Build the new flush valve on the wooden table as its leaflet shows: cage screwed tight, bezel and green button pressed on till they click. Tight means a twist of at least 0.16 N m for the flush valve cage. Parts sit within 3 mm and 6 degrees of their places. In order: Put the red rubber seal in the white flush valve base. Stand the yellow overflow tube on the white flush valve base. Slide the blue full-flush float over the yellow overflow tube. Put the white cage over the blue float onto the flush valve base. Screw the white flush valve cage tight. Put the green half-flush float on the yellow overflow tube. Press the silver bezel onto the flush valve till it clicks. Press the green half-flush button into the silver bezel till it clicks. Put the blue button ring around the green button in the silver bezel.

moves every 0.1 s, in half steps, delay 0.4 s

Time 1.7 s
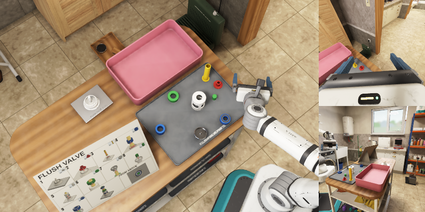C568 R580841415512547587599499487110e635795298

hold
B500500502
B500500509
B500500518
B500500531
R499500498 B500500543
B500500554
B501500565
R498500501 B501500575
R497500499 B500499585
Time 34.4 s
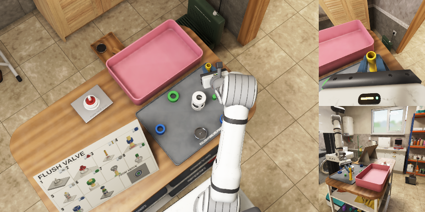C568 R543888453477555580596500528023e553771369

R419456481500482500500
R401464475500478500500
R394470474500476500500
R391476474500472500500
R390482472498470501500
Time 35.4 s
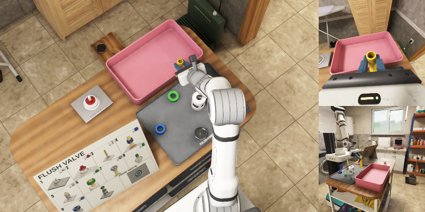C568 R509865444456556571585500553023e540756351

R389494470500464500500
R389496470499466503500
R391498469499468503500
R391500469500468500500
R392500471500470500500
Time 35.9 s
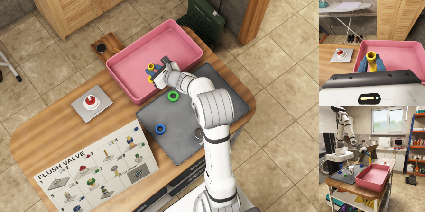C568 R478862436436555554564499577023e531757350

R392502471500474500500
R392504471501476502500
R395508472499480503500
R399510474498484501500
R411512476500490500500
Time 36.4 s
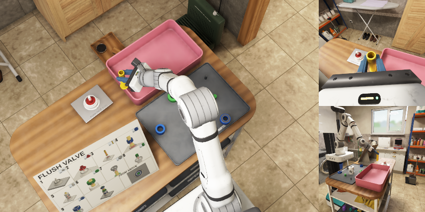C568 R449862428423556532539500592023e520761352

R430512482
R452512488
R471508493
R485506497
R494504497
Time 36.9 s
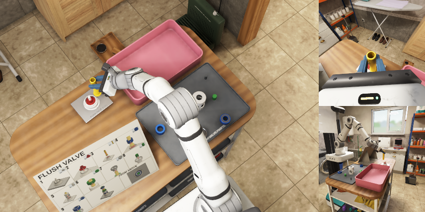C568 R421864420419556519523500597023e507767354

hold
R500500500
hold
hold
R500498500
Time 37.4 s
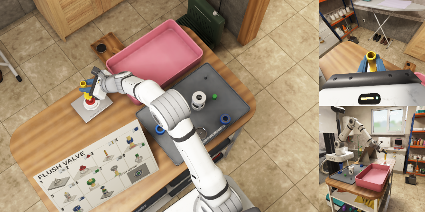C568 R413867418419555519523500597023e502770355

R500502500
R501510502
R501516502
R501514502
R500514500
R500516500
R500520500
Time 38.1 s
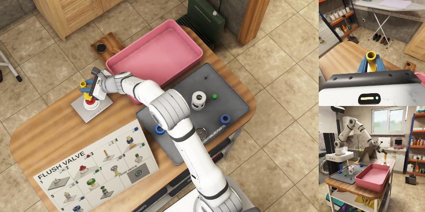C568 R413868419419555519523500597023e502771355

R502524499
R502522499
R500516500
R500508500
hold
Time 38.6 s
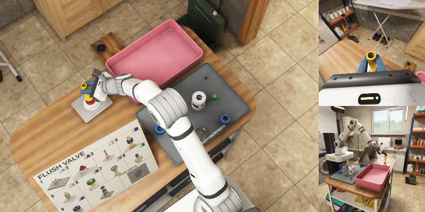C568 R413872419419555519523500597023e500773357

hold
R500500500500500500515
hold
hold
hold
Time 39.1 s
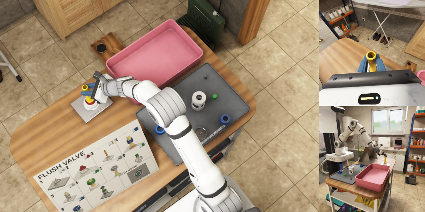C568 R413876419419555519523500597023e499775359

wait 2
R502498499
R510494497
R522484495
R543470490
R559462487
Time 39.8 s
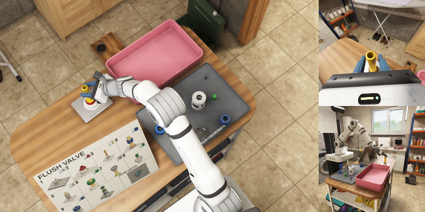C568 R413876419419555519523500597038e499775359

R577464489
R587476492499498498503
R595500502
R600522506499498498507
R599538502
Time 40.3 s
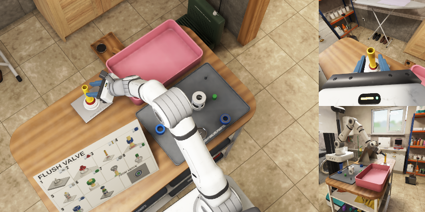C568 R422871417419555519523500597038e505769356

R595546490499498498506
R592548476
R589548466498498497506
R586546457
R583544447500498496507
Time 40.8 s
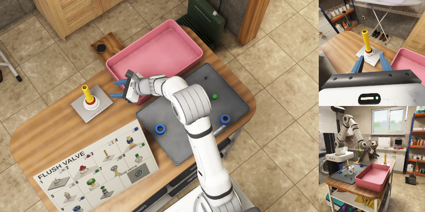C568 R447872417419556518522500598047e518765357

R580544442
R575544437499498498506
R570544436
R563542437499500498504
R549538448
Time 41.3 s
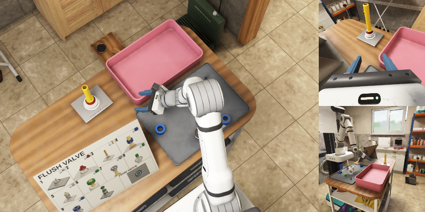C568 R471885408420558517521500598066e528766362

R533532461
R519526476499498498500
R508518486
R502512495
hold
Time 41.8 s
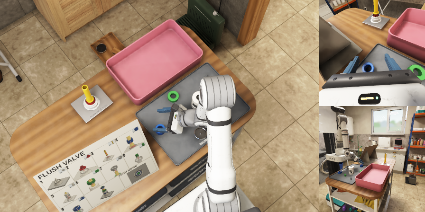C568 R489896392421559517521500598076e538770368

R500502500
hold
hold
hold
R498502501500500500494
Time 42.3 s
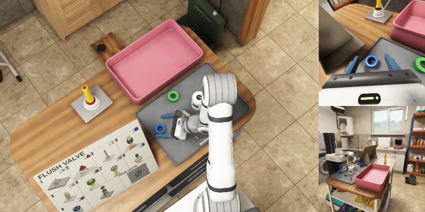C568 R492901388421560516520500598076e539774372

R497506499
R496510500500500500485
R496510500
R497510502
R496510500
R496510500500500500494
R496510500
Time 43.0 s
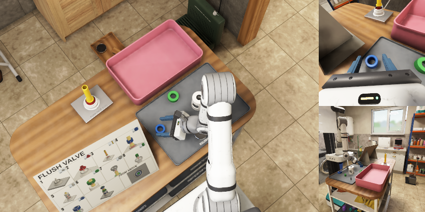C568 R491903388421560516520500598061e539775373

R498510501
R498510501
hold
hold
hold
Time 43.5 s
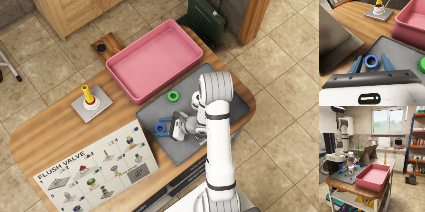C568 R490906389421560516520500598055e537778375

R500500500500500500460
R500500500500500500460
R500500500500500500460
R500500500500500500460
R500500500500500500460
R500500500500500500490
R500496500500500500490
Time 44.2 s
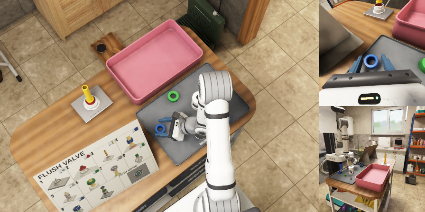C568 R490907389421560516520500598054e537779376

R500488500500500500490
R497474502
R487456510
R472440520
R454434533
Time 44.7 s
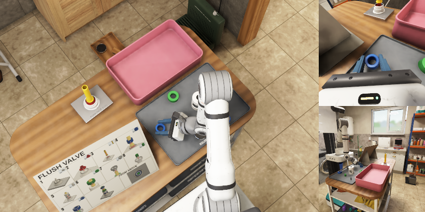C568 R490906389421560516520500598040e537779376

R441434542500502500500
R432438547
R428442552501502502500
R426446553
R426448553
